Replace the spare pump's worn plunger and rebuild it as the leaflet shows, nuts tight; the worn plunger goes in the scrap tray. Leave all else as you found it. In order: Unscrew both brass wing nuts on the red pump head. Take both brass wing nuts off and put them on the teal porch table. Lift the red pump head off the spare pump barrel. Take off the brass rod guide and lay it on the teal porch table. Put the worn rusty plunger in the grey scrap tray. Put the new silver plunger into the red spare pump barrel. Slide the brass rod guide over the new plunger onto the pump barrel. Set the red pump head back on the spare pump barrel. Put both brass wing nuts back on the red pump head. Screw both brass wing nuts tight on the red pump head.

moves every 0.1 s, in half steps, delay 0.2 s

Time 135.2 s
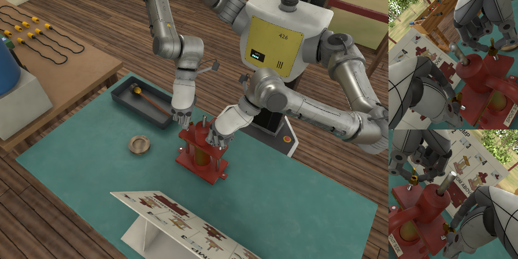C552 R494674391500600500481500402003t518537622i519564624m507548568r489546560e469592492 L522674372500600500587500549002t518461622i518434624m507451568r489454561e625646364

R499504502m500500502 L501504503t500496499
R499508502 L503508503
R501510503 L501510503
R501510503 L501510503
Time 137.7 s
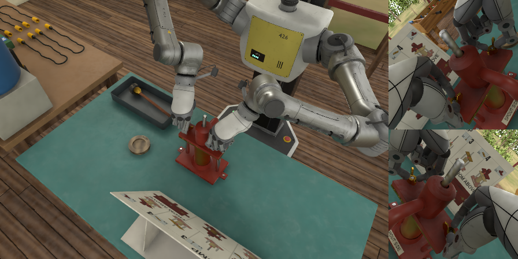C552 R494680391500600500481500402004t517536623i519565624m507548569r489546562e469594490 L522680372500600500587500549004t518462622i519433623m507451569r489454561e626649364

Rt498490500i498510500m500500506r500499505 Lt498511500i499491500m500501506r500501505
Rt499489500i499510500m499500505r500498504 Lt498511500i499490500m500502508r500503507
Rt498489501i499510501r500499503 Lt498511500i499489502m500500506r500502507
Rt498489505i499510505m500500502 Lt498510503i499489505m500500505r500501505
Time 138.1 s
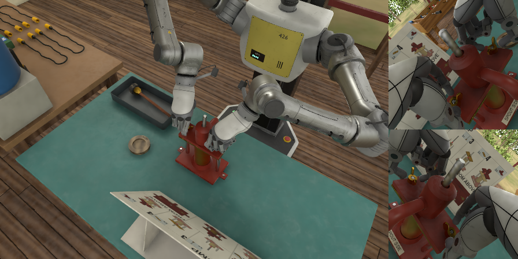C552 R494680391500600500481500402020t516526623i517576624m507547578r489544569e469593490 L522680372500600500587500549017t516472622i517425623m507452573r489455564e626649364

Rt497486508i500507507r500500501 Lt498510505i500491507
Rt498491508i500509508 Lt497513509i500492509
Lt498509507i500496506r500500501
Rt500499502 Lt499504504i500497503
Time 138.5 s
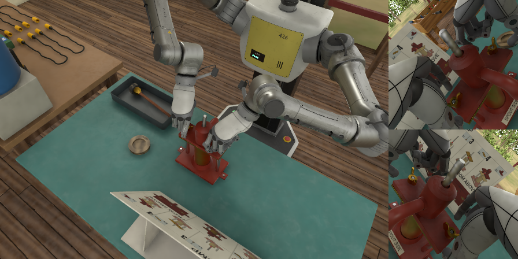C552 R494680391500600500481500402044t512508631i516590632m507547580r489544571e469593490 L522680372500600500587500549040t513488629i516409632m507453580r489457571e626649364

Li500499500
Rt500501500
Rt500501500
Rt500499500
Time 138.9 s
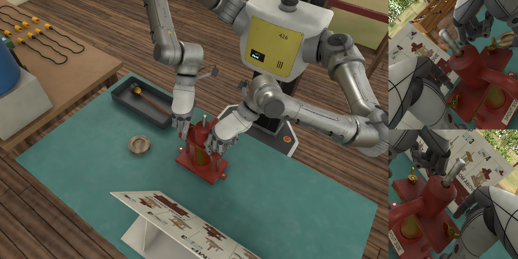C552 R494680391500600500481500402046t512508633i516594634m507547580r489544571e469593490 L522680372500600500587500549045t512491633i516407635m507453580r489457571e626649364

R502500501t500499500
hold
hold
R500498506 L503496503
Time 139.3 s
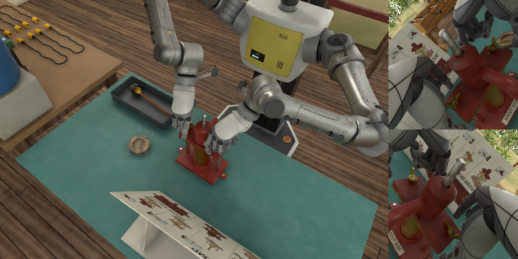C552 R494680391500600500481500402046t512508633i516594634m507547580r489544571e469594490 L522680372500600500587500549046t512491633i516406634m507453580r489457571e626649364

R502496511 L507494504
R504494514 L510494508
R504492514 L512494508
R504494514 L512494508
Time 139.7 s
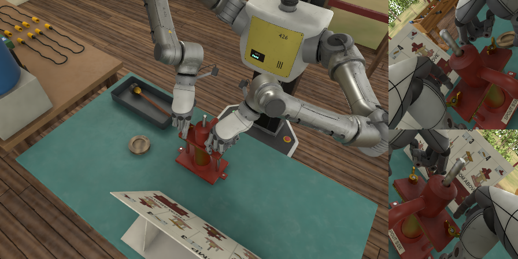C552 R494679393500600500481500402046t512508633i516594634m507547580r489544571e469593491 L523679373500600500587500549046t512491633i516406634m507453580r489457571e627649364

R504494514 L510494508
R504494514 L510494508
R504494514 L510494508
R502496511 L508494507
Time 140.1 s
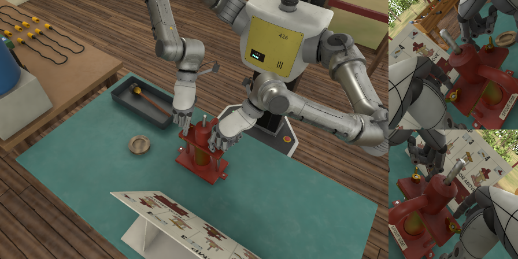C552 R495678395500600500481500402046t512508633i516594634m507547580r489544571e469592493 L525678374500600500587500549046t512491633i516406634m507453580r489457571e629648364

R501496509 L505494504
R496498507 L501496509
R489498509 L499500516
R484500516 L500500525
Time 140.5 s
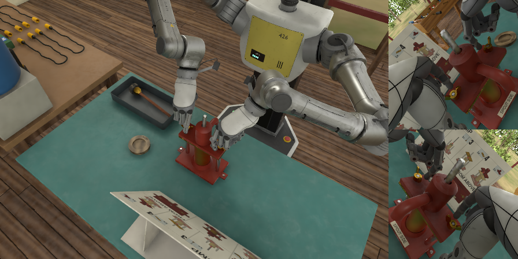C552 R495678397500600500481500402046t512508633i516594634m507547580r489544571e468591495 L526678375500600500587500549046t512491633i516406634m507453580r489457571e630648364

R483500524 L504498531
R490498530 L513498530
R497496533 L522498522
R510498531e502490513 L529498514
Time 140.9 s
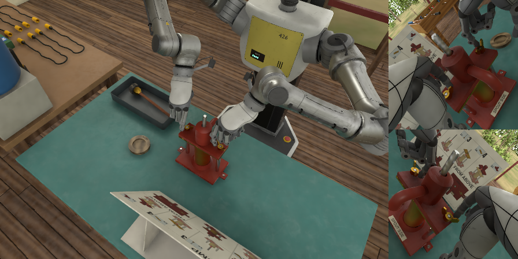C552 R491678401500600500481500402047t512508633i516594634m507547580r489544571e465592500 L527678381500600500587500549047t512491633i516404634m507453580r489457571e629647364

R520498528i500496501 L532498505i500505500
R527498520i500494501 L532498494
R532498511i501493501 L529498484i500507500
R534500499i502493500 L519498475i500507501
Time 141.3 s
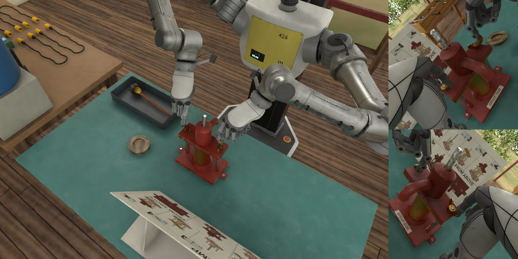C552 R494678406500600499481499402048t512508633i515598634m507547580r489544571e467589503 L533678381500600500587500549047t512491633i517403634m507453580r489457571e635647364

R532500488i502495500 L510500470i499505501
R525500477i502497500 L500500468
R517500470i502500500 L490500469i498499500
R505500468i502502500 L479500476
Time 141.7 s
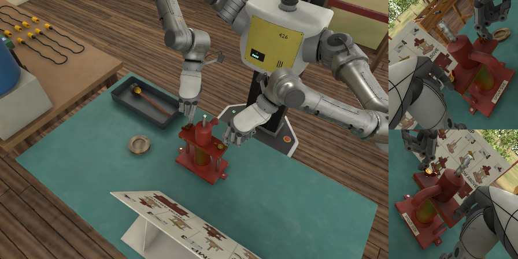C552 R500678404500600500481500402044t512508633i516589634m507547580r489544571e470587498 L535678376500600500587500548043t512491633i517412635m507453580r489457571e639647365

R493500470i501505500 L471500486i498495499
R481500476i500506500 L467500497i499493499
R474500485i499507500e491514495 L470500509i499492499
R469500498i499507500 L474498521i500492500
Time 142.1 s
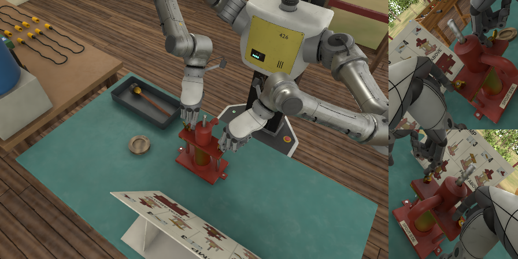C552 R499678398500600500482500402044t512508633i518589634m507547580r489544571e470590494 L530678372500600500587500549043t512491633i515411634m507453580r489457571e634648364

R468498508i499506500 L481498530
R471498517 L492498535i502496500
R476498526i498503500 L502498537
R489498532i498500500 L512496532i502501500
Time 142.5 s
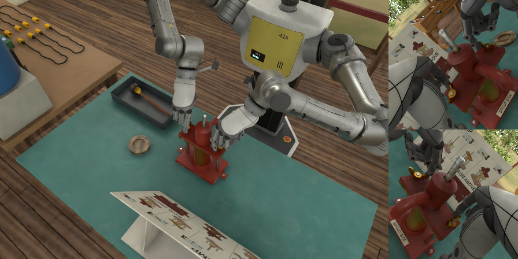C552 R493678398500600500482500402048t512508633i518597635m507547580r489544571e467592497 L526678377500600500587500549048t512492633i514403634m507453580r489457571e629647364

R499498534i498498500 L521496526i502504500
R510498533i499495500 L528498516i502505500
R520498528i499494500 L532498505i502507501
R528498518i500492500e515486494 L532498494i501508501
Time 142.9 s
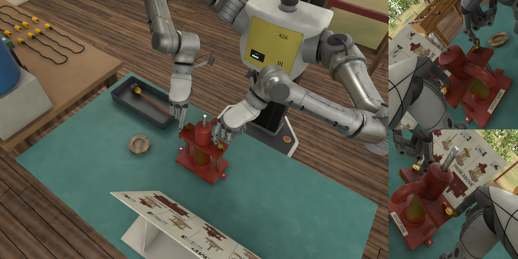C552 R492678404500600500482500402049t512508633i516600634m507547580r489544571e465591502 L530678382500600500587500549049t512491633i517400634m507453580r489457571e632647364

R533498509i501492500 L529498484i500509501
R535498497i502492501 L521500476i499508500
R534498488i502493501 L510500470i498506500
R525500477 L500500468
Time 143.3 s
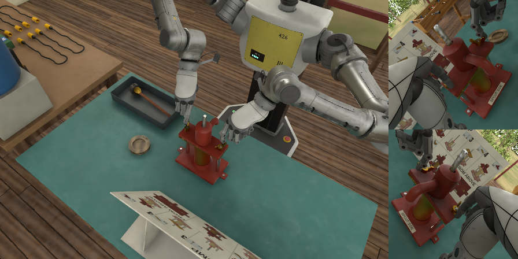C552 R498678406500600500481500402046t512508633i514593634m507547580r489544571e468588501 L535678379500600500587500549045t512491633i519408635m507453580r489457571e638647365

R517500470i502500500 L490500469i497500500
R504500470i502503500 L479500476i497497500
R491502471i502505500 L472500484i498495500
R481500476i501507500 L468500495i499493500
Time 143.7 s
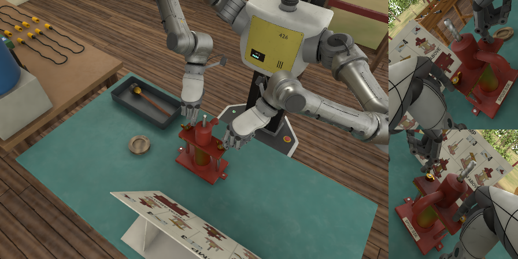C552 R501678401500600500481500402043t512508633i517587635m507547580r489544571e471588495 L533678373500600500587500549042t512491633i516414635m507453580r489457571e637648364

R474500485i500508500 L468500506i499492500
R479500495i499507500 L479500512i500492499
Ri499506500 Li501494499
Ri498504499 Li501496500
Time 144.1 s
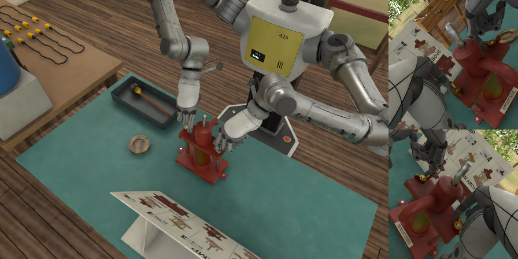C552 R497679396500600500482500402046t512508633i518592635m507547580r489544571e469592494 L527678373500600500587500549045t512491633i514407634m507453580r489457571e632648364

Li502497500
R499498502 L499498504i502499500
R490498505i498501500 L494498513i502500500
R478498509 L490498524i501501500
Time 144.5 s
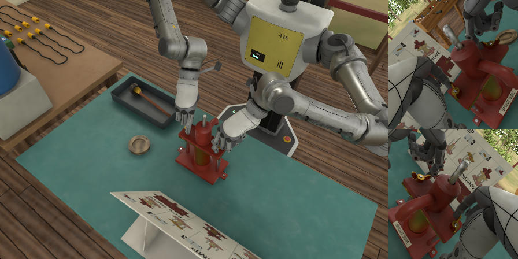C552 R497678397500600500482500402047t512508633i517595634m507547580r489544571e468592494 L527678373500600500587500549047t512491633i516403634m507453580r489457571e631648364

R473498518e488504517 L493498533i501502501
R478498528 L500498536i501503501
R489498532i499499500 L512496532i501503501
R499498534i499497500 L523498525i502504500
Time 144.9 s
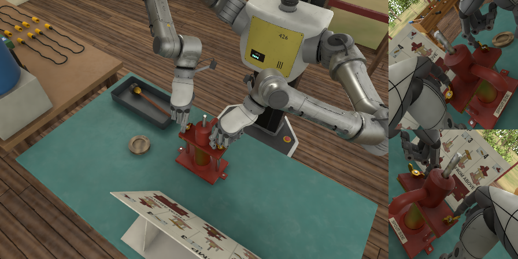C552 R492678400500600500482500402048t512508633i516598634m507547580r489544571e466592498 L526679379500600500587500549048t512491633i516403634m507453580r489457571e629647364

R510498531i499495500 L529498514i502506500
R520498528i499493500 L532498507i501507500
R528498518i500492501 L532498494i500507500
R533498509i501492501 L529498484i499507500
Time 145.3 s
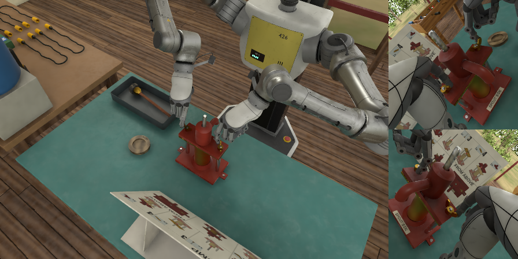C552 R493678406500600500481500402049t512508633i514598634m507547580r489544571e466590503 L531678382500600500587500549047t512491633i518403634m507453580r489457571e633646364

R535500497i502493501 L519498475i499506500
R532500486i503495500 L510500470i498504500
R523500476 L498500468
R515500469i503501500 L490500469i498499500
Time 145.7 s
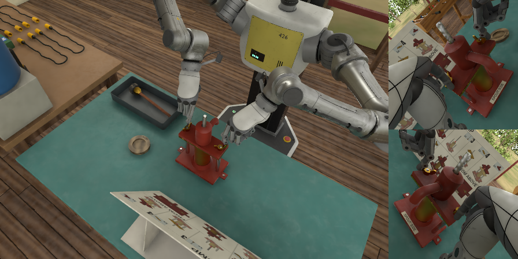C552 R499678405500600500481500402044t512508633i515589635m507547580r489544571e469588499 L535678378500600500588500548043t512491633i518411634m507453580r489457571e639647365

R502500469i502503500 L479500476i498496500
R491500471i501505500e501512477 L471500486i498494500
R480500478i500507500 L469500498i498493500
R473500486i500508500 L470500509i499492500
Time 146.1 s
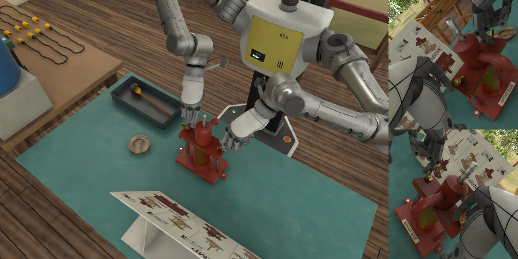C552 R500678399500600500481500402043t512508633i517587634m507547580r489544571e470589494 L531678372500600500587500549043t512492633i516413635m507453580r489457571e636648364

R469500498i499508500 L474498521i500493500
R468498508i499506500 L481498530i501494500
R472498520i498505500 L492498535i502496500
R480498529i498502500 L502498537
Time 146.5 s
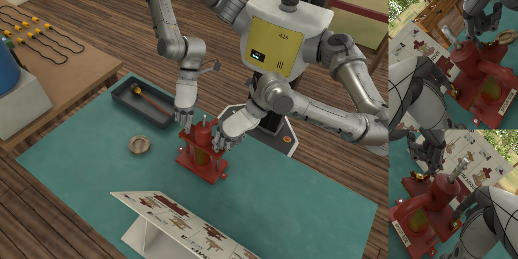C552 R494679397500600500482500402047t512508633i518595635m507547580r489544571e467592495 L526679375500600500587500549047t512492633i514405635m507453580r489457571e630647364

R491498533i498499500 L512498532i503501500
R499498534i498497500 L521498526i502503500
R510498531i498495500 L528498516i502505500
R523498527i499493500e509486503 L532498507i501507500
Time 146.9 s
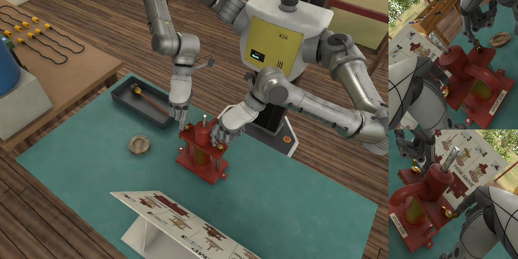C552 R492679403500600500482500402049t512508633i516600634m507547580r489544571e465592501 L528679381500600500587500549049t512491633i516400634m507453580r489457571e630646364

R530498517i500492500 L532498494i501508500e527508501
R533498507i501491500 L529498484i500509500e527512501
R533498496i502492500 L521498476
R532500486 L510498470i499506501
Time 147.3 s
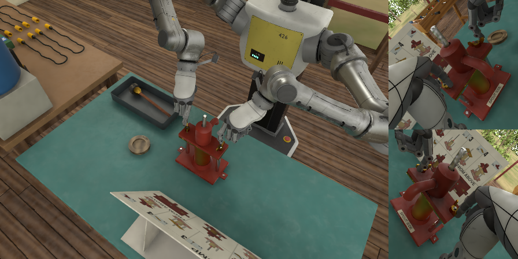C552 R496679407500600500481500402047t512508633i514595634m507547580r489544571e467588502 L534679381500600500587500549046t512491633i518405634m507453580r489457571e637647364

R523500476i503498501 L498500468i498503501
R514500471 L490500469i498500500
R500500468i502503501 L479500476i497497500
R491502471i501505500 L472500484i497494500
